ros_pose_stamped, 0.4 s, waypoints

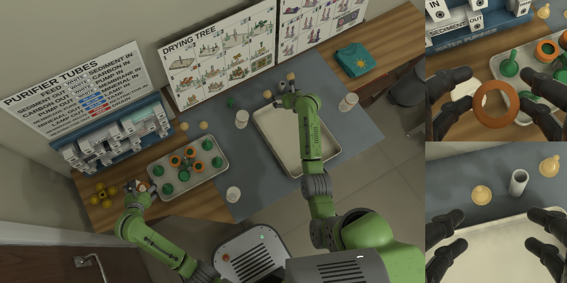R 645 -427 112, 56 -12 -82, -21 -98 0, 64, tips 18 -40 147, 18 40 147, -18 40 146, -18 -41 147. L 556 298 198, 62 -27 -73, -40 -92 0, 48, tips 18 32 146, 18 -32 147, -18 -32 147, -18 32 147. Base. Camera 218 164 1397, 29 -15 -95, -47 -88 -1
right_pose: {position: {x: 0.6451, y: -0.4269, z: 0.1119}, orientation: {x: 0.948, y: -0.100, z: 0.300, w: 0.033}}
right_gripper: {position: 0.0643}
right_thumb: {thumb_x: 0.0184, thumb_y: -0.0403, thumb_z: 0.1469}
right_index: {index_x: 0.0184, index_y: 0.0400, index_z: 0.1465}
right_middle: {middle_x: -0.0184, middle_y: 0.0398, middle_z: 0.1462}
right_ring: {ring_x: -0.0184, ring_y: -0.0407, ring_z: 0.1470}
left_pose: {position: {x: 0.5555, y: 0.2984, z: 0.1982}, orientation: {x: 0.911, y: -0.192, z: 0.357, w: 0.075}}
left_gripper: {position: 0.0475}
left_thumb: {thumb_x: 0.0184, thumb_y: 0.0316, thumb_z: 0.1464}
left_index: {index_x: 0.0184, index_y: -0.0319, index_z: 0.1466}
left_middle: {middle_x: -0.0184, middle_y: -0.0318, middle_z: 0.1468}
left_ring: {ring_x: -0.0184, ring_y: 0.0322, ring_z: 0.1467}
base: {forward: 0.0000, left: 0.0000, turn_left: 0.000}

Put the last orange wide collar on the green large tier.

right_pose: {position: {x: 0.6574, y: -0.4291, z: 0.1018}, orientation: {x: 0.951, y: -0.100, z: 0.292, w: 0.033}}
right_gripper: {position: 0.0646}
right_thumb: {thumb_x: 0.0184, thumb_y: -0.0402, thumb_z: 0.1469}
right_index: {index_x: 0.0184, index_y: 0.0402, index_z: 0.1466}
right_ring: {ring_x: -0.0184, ring_y: -0.0400, ring_z: 0.1461}
left_pose: {position: {x: 0.5690, y: 0.2960, z: 0.1913}, orientation: {x: 0.914, y: -0.192, z: 0.349, w: 0.075}}
left_thumb: {thumb_x: 0.0184, thumb_y: 0.0318, thumb_z: 0.1464}
left_index: {index_x: 0.0184, index_y: -0.0321, index_z: 0.1462}
left_middle: {middle_x: -0.0184, middle_y: -0.0264, middle_z: 0.1456}
left_ring: {ring_x: -0.0184, ring_y: 0.0268, ring_z: 0.1455}
base: {forward: 0.0028, left: -0.0004, turn_left: 0.000}
